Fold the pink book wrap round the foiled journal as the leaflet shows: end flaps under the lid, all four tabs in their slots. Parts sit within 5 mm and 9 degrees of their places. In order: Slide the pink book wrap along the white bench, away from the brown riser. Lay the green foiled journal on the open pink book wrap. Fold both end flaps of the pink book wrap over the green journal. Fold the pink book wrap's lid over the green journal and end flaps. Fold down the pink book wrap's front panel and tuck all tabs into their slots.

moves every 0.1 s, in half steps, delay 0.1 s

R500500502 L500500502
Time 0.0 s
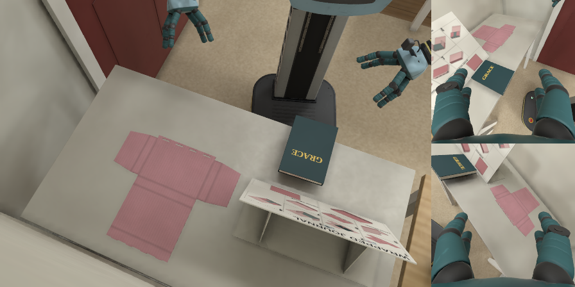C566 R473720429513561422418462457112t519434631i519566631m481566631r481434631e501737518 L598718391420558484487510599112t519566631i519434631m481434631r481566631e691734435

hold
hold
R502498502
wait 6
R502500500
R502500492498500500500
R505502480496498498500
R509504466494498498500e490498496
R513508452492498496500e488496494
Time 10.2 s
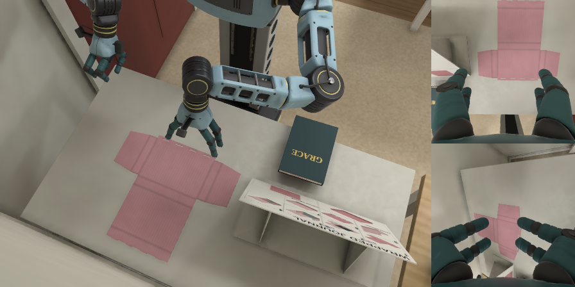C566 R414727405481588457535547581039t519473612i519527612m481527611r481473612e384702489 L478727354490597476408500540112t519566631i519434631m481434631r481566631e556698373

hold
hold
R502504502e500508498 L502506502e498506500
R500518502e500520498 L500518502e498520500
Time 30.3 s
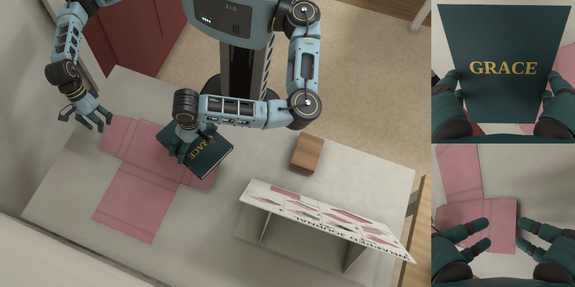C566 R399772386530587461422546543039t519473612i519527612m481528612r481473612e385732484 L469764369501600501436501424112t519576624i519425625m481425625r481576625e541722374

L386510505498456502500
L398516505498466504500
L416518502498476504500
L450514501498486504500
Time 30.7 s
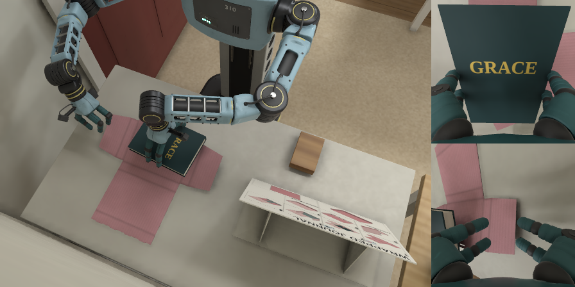C566 R399772386530587461422546543039t519473612i519527612m481528612r481473612e385732484 L449766370502600501456502410112t519575624i519425625m481425625r481576625e523721381

L480506499
Lm500556507
hold
hold
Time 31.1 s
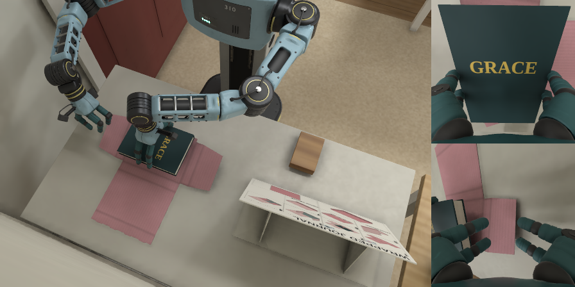C566 R399772386531587461422546543039t519473612i519527612m481528612r481473612e385732484 L445768370500600500460500408112t519575624i519425625m481425625r481576625e520721383

hold
hold
hold
hold
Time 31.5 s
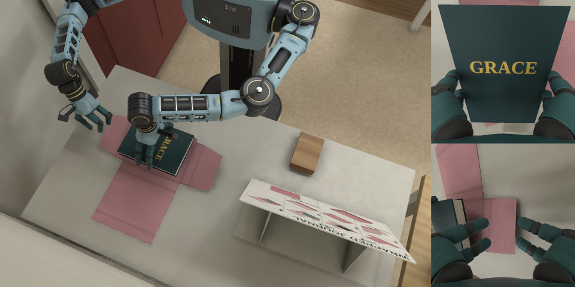C566 R399772386531587461422547543039t519473612i519527612m481528612r481473612e385732484 L445768370500600500460500408112t519575624i519425625m481425625r481576625e520721383

hold
L504522502
L504546504
L504558504
L504552504
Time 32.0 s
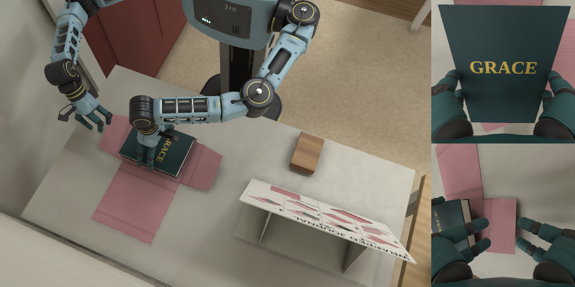C566 R399772386531587461422547543039t519473612i519527612m481528612r481473612e385732484 L445775370500600500460500408112t519575624i519425625m481425625r481576625e520724383

L504542502
L504534504
L504526502
L502520502
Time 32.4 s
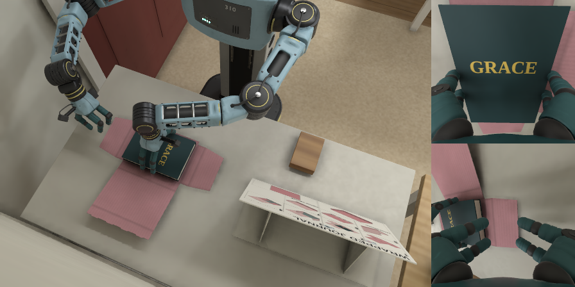C566 R399772386531587461422547543039t519473612i519527612m481528612r481473612e385732484 L445781370500600500460500408112t519575624i519425625m481425625r481576625e521727383

hold
L502502502
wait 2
L504502502t500484506i500527508m500528508r500473508
L504500502t500499500i500501500m500501500r500499500
L504496502t500502499i500498499m500498499r500502499
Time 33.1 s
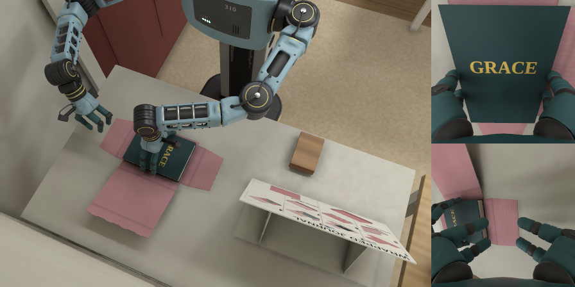C566 R399772386531587461422547543039t519473612i519527612m481528612r481473612e385732484 L445784370500600501460501408112t519576624i519424625m481425625r481576624e521728384

L502490502t500504498i500496497m500496497r500504497
L502474502t500508496i500491494m500492495r500508495
L502462500t500508496i500490494m500491495r500508495
L504452500t500505497i500493496r500506497
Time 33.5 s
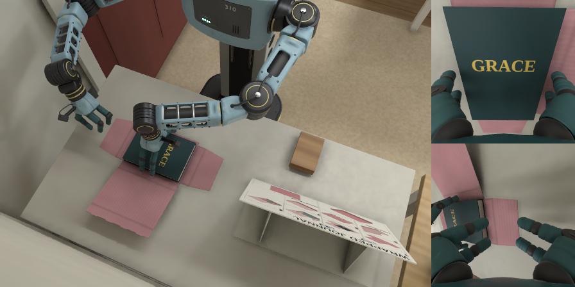C566 R399772386531587461422547543039t519473612i519527612m481528612r481473612e385732484 L445780370500600500460500408112t519584620i519416620m481417620r481583620e521727383

L504450500
L504462502
hold
L502492502t500501499
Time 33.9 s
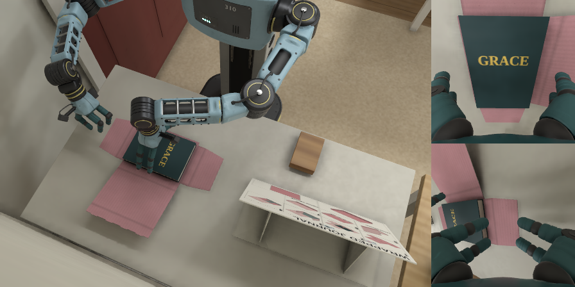C566 R399772386531587461422547543039t519473612i519527612m481528612r481473612e385732484 L445774370500600500460500408112t519586619i519413618m481413618r481587618e521724383

hold
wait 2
Lt500499501i500503502m500503502r500497502
Lt500492506i500510507m500509507r500491507
Lt500485510i500516511m500516511r500484511
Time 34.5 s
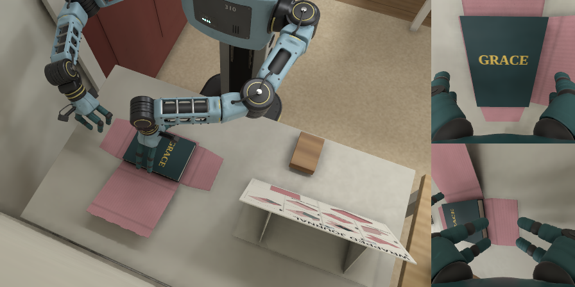C566 R399772386531587461422547543039t519473612i519527612m481528612r481473612e385732484 L445773370500600500460500408112t519585620i519414619m481415619r481585619e521724383

Lt500484509i500518510m500517510r500483510
Lt500489506i500513507m500513507r500487507
hold
hold
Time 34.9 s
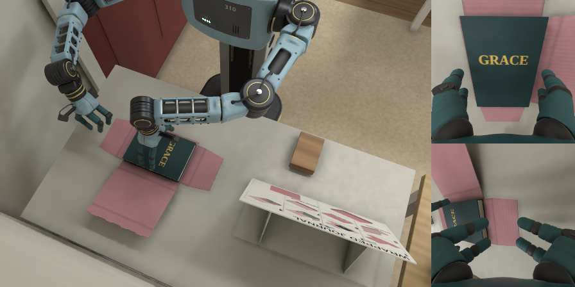C566 R399772386531587461422547543039t519473612i519527612m481528612r481473612e385732484 L445773370500600500460500408112t519568630i519431629m481431630r481570630e521724383

hold
L520484491494520506500t500493500i500507500m500507500r500493500
L538472483488542512500t500488500i500512500m500512500r500487500
L555470475484556516500t500488500i500512500m500511500
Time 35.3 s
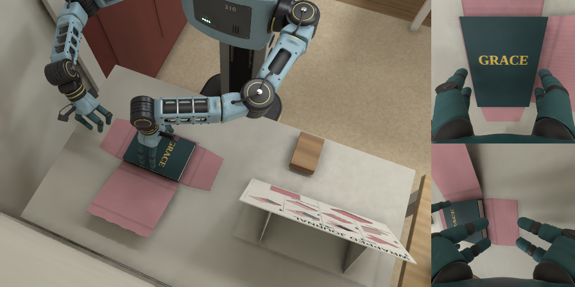C566 R399772386531587461423547543039t519473612i519527612m481528612r481473612e385732484 L446772370498600498454498411108t519562631i519438631m481437631r481563632e525723380

L565476470482560516500t500489500i500511500m500511500r500489500
L569484468482560516500t500488499i500511500m500511500r500489500
L569490466482560514500t500488494i500511496m500511498r500489497
L569494466484560514500t500487487i500511490m500511492r500489492
